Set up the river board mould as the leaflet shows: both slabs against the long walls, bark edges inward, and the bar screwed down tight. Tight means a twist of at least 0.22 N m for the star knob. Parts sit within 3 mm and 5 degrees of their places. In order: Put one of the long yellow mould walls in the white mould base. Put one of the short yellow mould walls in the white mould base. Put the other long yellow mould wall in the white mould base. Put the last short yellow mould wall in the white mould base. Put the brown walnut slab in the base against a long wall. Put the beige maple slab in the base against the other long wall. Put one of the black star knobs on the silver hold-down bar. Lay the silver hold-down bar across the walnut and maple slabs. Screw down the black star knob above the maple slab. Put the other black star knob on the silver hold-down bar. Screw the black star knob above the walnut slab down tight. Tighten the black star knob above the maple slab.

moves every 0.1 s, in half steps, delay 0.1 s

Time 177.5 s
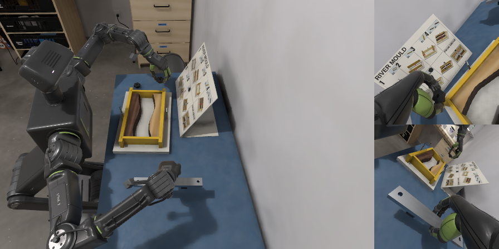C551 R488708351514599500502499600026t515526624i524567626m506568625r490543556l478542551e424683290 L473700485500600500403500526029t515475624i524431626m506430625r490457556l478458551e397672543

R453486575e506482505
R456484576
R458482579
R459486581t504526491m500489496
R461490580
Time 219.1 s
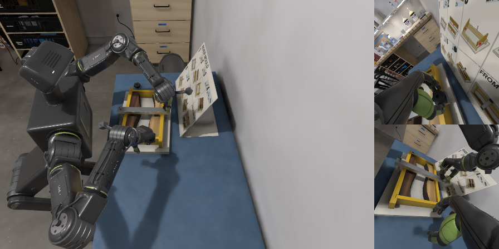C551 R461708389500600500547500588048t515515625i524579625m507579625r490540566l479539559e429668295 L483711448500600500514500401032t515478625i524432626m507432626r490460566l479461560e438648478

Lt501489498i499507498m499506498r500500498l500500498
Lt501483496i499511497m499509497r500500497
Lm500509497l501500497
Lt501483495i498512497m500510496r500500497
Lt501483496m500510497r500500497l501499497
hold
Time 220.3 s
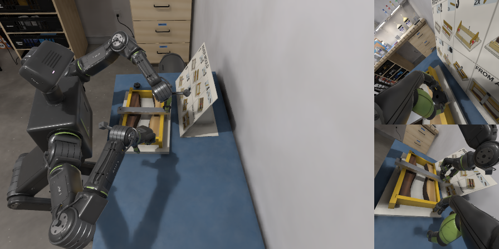C551 R461708389500600500547500588048t515515625i524579625m507579625r490540566l479539559e429668295 L483711448500600500498500400029t515477624i524432626m506432626r490459559l479460553e436647480

L497498500500598500500
L496498501500600500500r500499499l500499499
L496498501500602500500e467502585
L496498501500600500500
L496498501499600498500t500483496r499499499
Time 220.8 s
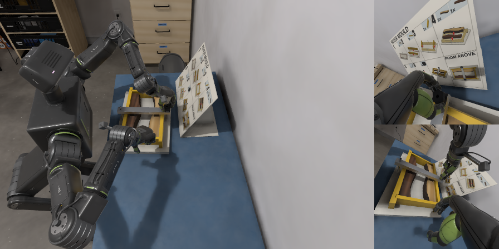C551 R461708389500600500547500588048t515515625i524579625m507579625r490540566l479539559e429668295 L484711448500600500415500447029t516477624i524433626m506433626r490458556l478458551e428646504

L496498501497600500500e465538589
L494498502500600500500
L494498502500598500500
L495498503500592500500
L495498503499586498500
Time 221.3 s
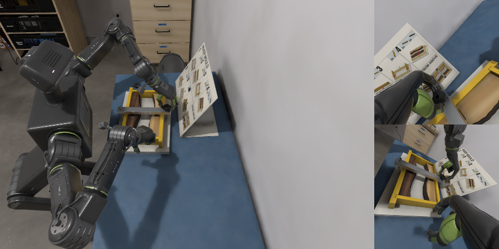C551 R461708389500600500547500588048t515515625i524579625m507579625r490540566l479539559e429668295 L484711448499600501404499527029t516477624i524432626m506432626r490457556l478458551e422656521

L495498503497586500500e509572526
L497498502498588501500e527598510
L497498502500592500500e539598492
L496498505500596500500
L498498504500598500500
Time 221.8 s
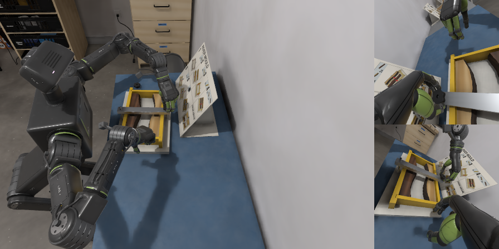C551 R461708389500600500547500588048t515515625i524579625m507579625r490540566l479539559e429668295 L483711447500600501464499593029t515476624i524432626m506432626r490457556l478458551e429680523

L498498504500598500500
L498498504500598500500t499483495e550504430
L499500506500600500500
L499500506500596500500e546488416
L500500503501576502500
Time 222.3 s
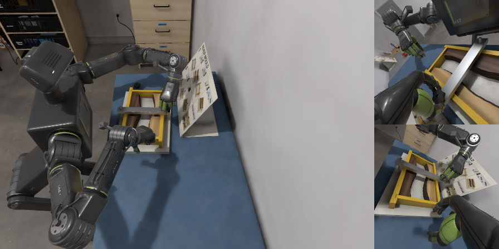C551 R461708389500600500547500588048t515515625i524579625m507579625r490540566l479539559e429669295 L483711447501600499546500589029t515476624i524432626m506432626r490457556l478458551e439683509

L500498503503552500500e519474447
L500498503502528499500
hold
hold
hold
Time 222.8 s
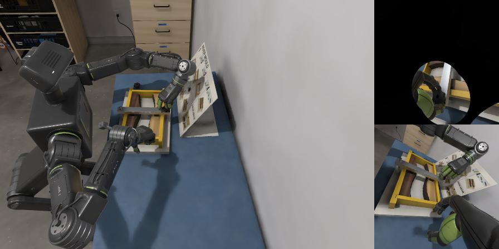C551 R461708389500600500547500588048t515515625i524579625m507579625r490540566l479539559e429668295 L483711448500600499579501561029t515477624i524432626m507432626r490457556l478458551e444679498

Lt500488498i499508499m500507498
Lt500497500i500502500m500502500
Lt500501500i500499500m500499500
Lt500503500i500497500m500497500
Lt500505499i500494499m500494499r500500501
Lt500509500i499490499m500490499r500503503l500501501
Lt500505500r500502506l501502505
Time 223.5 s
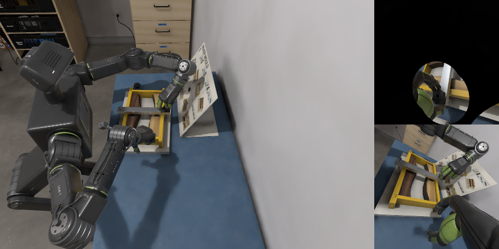C551 R461708389500600500547500588048t515515625i524579625m507579625r490540566l479539559e429668295 L483712448500600499579500562041t515482624i524426625m507426626r490458557l478459551e444679497

L497498502i500496500m500496500r500501504l500502504
Lt500499500r500500503l501502504
Li500501500r500500502l501502503
Ll501501503
Lr500500502
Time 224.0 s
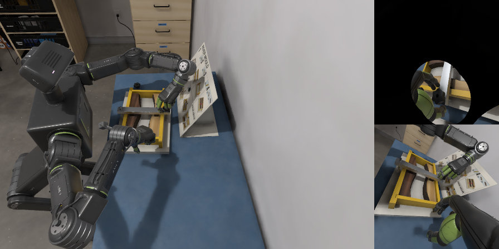C551 R461708389500600500547500588048t515515625i524579625m507579625r490540566l479539559e429668295 L483712448500600500579500562048t515484624i524422625m507421625r490460562l479462557e444679498

Lr500500502
L498498501500494500500r500500502l500499501
L498498501500472500500r500500502
L497498502500448500500r500500502l500499501e479500550
L498498504500424500500l500500501
L498496504500408500500
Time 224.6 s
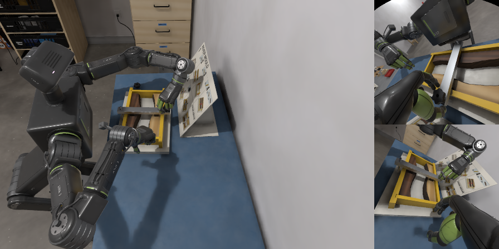C551 R461708389500600500547500588048t515515625i524579625m507579625r490540566l479539559e429669295 L483712448500600500564500577047t515484624i524422625m507422625r490460565l479461559e442679503

L497496502499402498500e446490583
L497498500499400498500
L497498500499400498500e444468560
L498498501499402498500
L498496501499408498500e455444527
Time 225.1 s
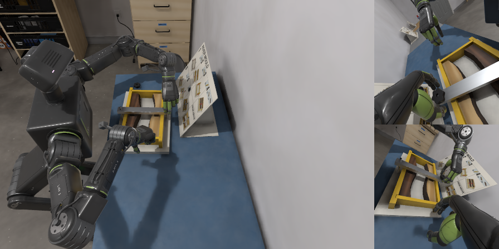C551 R461708389500600500547500588048t515515625i524579625m507579625r490540566l479539559e429668295 L483712448500600501478499598047t515484624i524422625m507422625r490460566l479461559e428675523

L497496500497416500500
L496496501497418500500e474434494
L498498501500418500500
L498498501500416500500
L497498500500410500500
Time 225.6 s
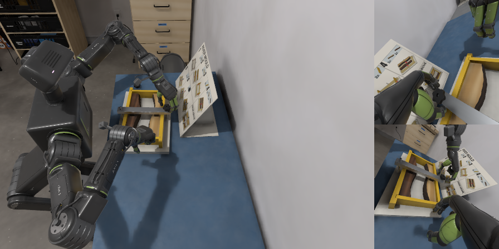C551 R461708389500600500547500588048t515515625i524579625m507579625r490540566l479539559e429668295 L483712448500600500414500551047t515484624i524422625m507422625r490460566l479461559e420659524

L499498498500406500500
L500498500500402500500e527448421
L498498501500400500500
L498498501500400500500
L498498501501400502500e534480407
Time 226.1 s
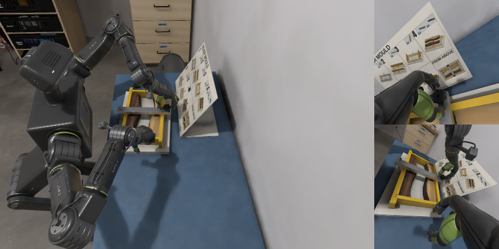C551 R461708389500600500547500588048t515515625i524579625m507579625r490540566l479539559e429668295 L483711448500600499406500465047t515484624i524422625m507422625r490460566l479461559e425645507

L497498500501400502500
L496498501501400502500
L496500501501400502500e530512422
L497500500500408500500
L499500498500428500500
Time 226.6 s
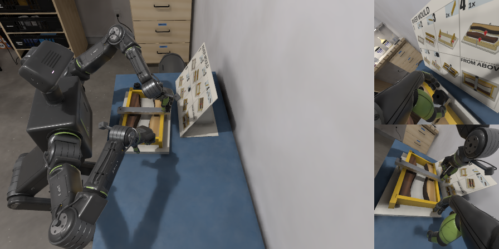C551 R461708389500600500547500588048t515515625i524579625m507579625r490540566l479539559e429668295 L483711448501600500483500401047t515484624i524422625m507422625r490460566l479461559e435645481

L497500500498450501500e523534481
L497498502498476501500
L497498502500494500500
hold
hold
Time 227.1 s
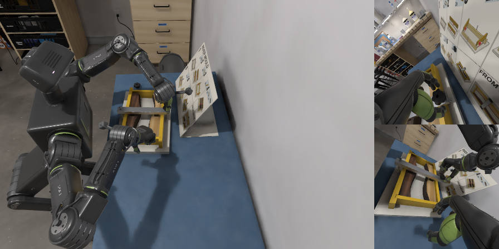C551 R461708389500600500547500588048t515515625i524579625m507579625r490540566l479539559e429668295 L483711448500600500514500401047t515484624i524422625m507422625r490460566l479461559e438649478

Lt500496500i500505500m500505500
hold
Lt500496500m500505500
Lt500496500i500505500m500505500
Lm500505500
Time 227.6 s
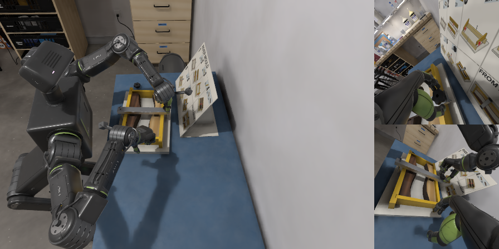C551 R461708389500600500547500588048t515515625i524579625m507579625r490540566l479539559e429668295 L483711448500600500514500401038t515480624i523427625m507427625r490460566l479461559e438649478

Lt500497500i500505500m500506500
Lt500497500i500499500m500501500
L498498501t500496500i500499500
Lt500499500i500502500m499503499
Lt500493499i500506499m499507498r500500498l500499499
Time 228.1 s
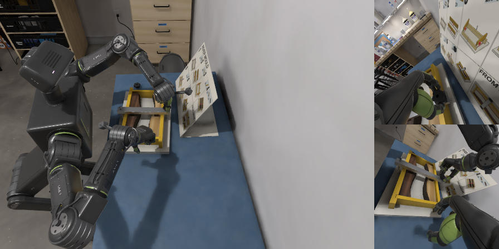C551 R461708389500600500547500588048t515515625i524579625m507579625r490540566l479539559e429668295 L483711448500600500514500401033t515477624i524429625m507429626r490460566l479461559e438649478

Lt501487497i499509498m499510497r500500497l501500497
Lt501484496i499509498m500511496
Lt501483496i499509498r500500497l501499497
Lr500500497l501500497
hold
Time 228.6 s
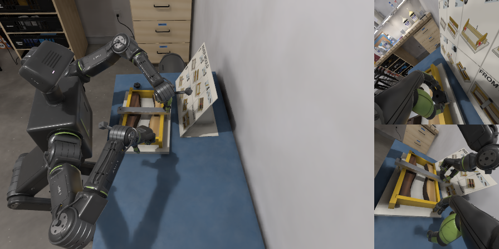C551 R461708389500600500547500588048t515515625i524579625m507579625r490540566l479539559e429668295 L483711448500600500514500401030t515476624i524431625m507431625r490460562l479460556e438649478

L498498501500518500500r500500497l500500498
L498498501500542500500e483472510
L498498501500568500500r500499497l500500498
L497498502500586500500
L497498502500596500500m499510497r500499498l500499498
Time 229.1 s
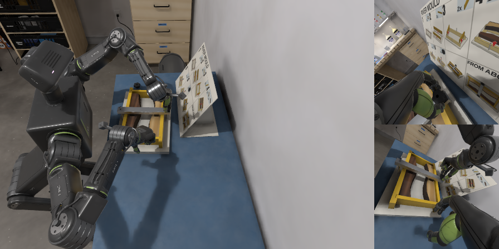C551 R461708389500600500547500588048t515515625i524579625m507579625r490540566l479539559e429668295 L483712448500600500475500403030t515476624i524431625m507432625r490459559l479461553e435645482

L497498502500598500500
L496498501498598501500
L496498501498598501500r500499499l500499499
L497498502499598498500e465526589
L497498502499598498500
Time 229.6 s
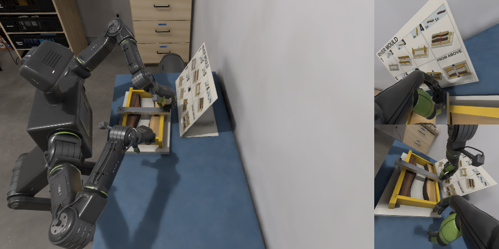C551 R461708389500600500547500588048t515515625i524579625m507579625r490540566l479539559e429668295 L484712448499600500407500463029t516476624i524431625m506432626r490458557l478459551e428646504

L496498501500598500500r500499499l500499500
L497500502498596501500e474550567
L497500502498590501500
L497498502498582501500
L497498502498580501500e499544523
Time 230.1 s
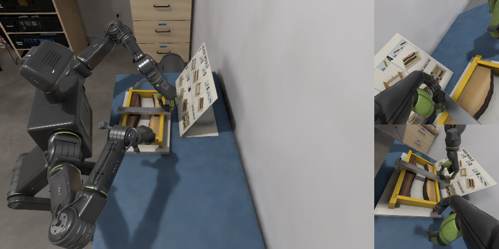C551 R461708389500600500547500588048t515515625i524579625m507579625r490540566l479539559e429668295 L483711448500600501417500556029t516476624i524431625m506432626r490457556l478458551e421661525

L497498502498580501500
L497498502498582501500
L498498504498588501500e537552486
L498498504498594501500
L498500504500598500500
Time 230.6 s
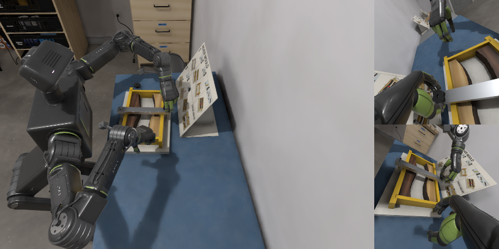C551 R461708389500600500547500588048t515515625i524579625m507579625r490540566l479539559e429668295 L483711448500600500475500597029t516476624i524431625m506432626r490457556l478458551e425671524

L498500504500598500500t499484496m500510497e557524435
L498500504501598502500
L498500504501598502500
L498500504501586502500e541498419
L498500504503564500500
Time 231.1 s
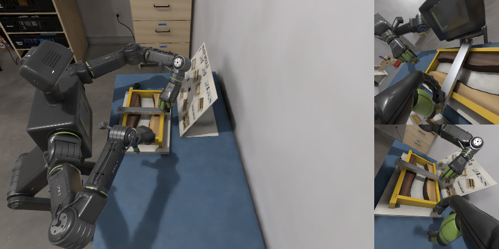C551 R461708389500600500547500588048t515515625i524579625m507579625r490540566l479539559e429668295 L483712448500600499562501579029t516476624i524431625m506432626r490457556l478458551e440678507

L498498504503538500500
hold
hold
Lt499486496i499508498m500509497
Lt500494499i500504500m500504499
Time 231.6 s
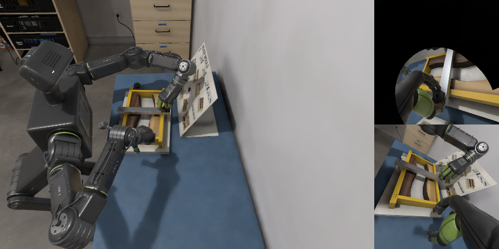C551 R461708389500600500547500588048t515515625i524579625m507579625r490540566l479539559e429668295 L483712448500600500579501562029t515475624i524431625m506431626r490457556l478458551e444677498

Lt500501500i500499500m500499500
Lt501503500i500497500m500498500
L498500501t500504500i500495500m500496500
Lt500509500i500492500m500491499r500502502l500501501
Lt500506500m500491499r500502506l501502505
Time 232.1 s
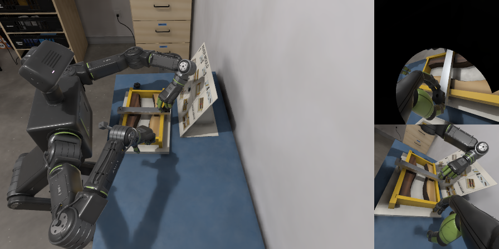C551 R461708389500600500547500588048t515515625i524579625m507579625r490540566l479539559e429668295 L483712448500600500578500562037t515479624i524427626m506428626r490457556l478458551e444677498

Li500497500m500495499r500500505l500501503
Lr500501503l501502505
Lm500502500r500500502l500501504
Lr500500502
Lm500501500r500500502l500500502
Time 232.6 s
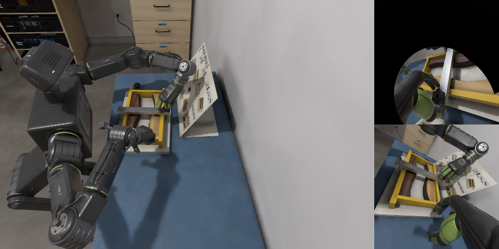C551 R461708389500600500547500588048t515515625i524579625m507579625r490540566l479539559e429668295 L483712448500600500578500562047t515484624i524422626m506422625r490459563l478461558e444677498

Lr500500502l500500502
Lr500500502
L497498502499482498500r500500502
L497498502499458498500l501500500
L498498504500432500500r500501501e471498563
L498498504500414500500
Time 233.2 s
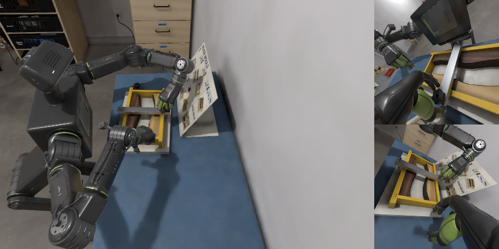C551 R461708389500600500547500588048t515515625i524579625m507579625r490540566l479539559e429668295 L483712448500600501557500582047t515484624i524422626m506422625r490459565l479461559e440677506

L497498502499404498500
L498496501499400498500e443482575
L498496501497400500500
L497498500497402500500e446458548
L497498500499406498500e451440528
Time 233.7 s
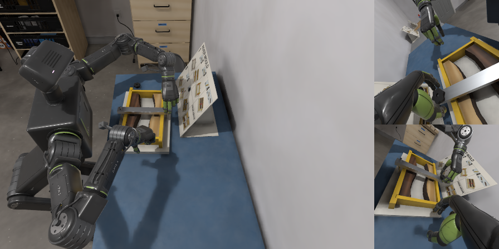C551 R461708389500600500547500588048t515515625i524579625m507579625r490540566l479539559e429668295 L483712448500600500468499595047t515484624i524422626m506422625r490460566l479461559e426671524

L498496501499412498500
L497498500500416500500e469430495
L497496500500418500500
L498496501500418500500
L498498501499414498500
